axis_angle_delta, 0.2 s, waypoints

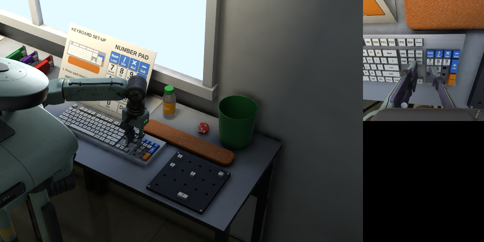R 637 86 847, -2 8 -100, 17 -98 -9, 28. Base. Camera -333 -977 2169, 57 50 -65, 66 -75 1

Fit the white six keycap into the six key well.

position: 0.0 0.0 1.0
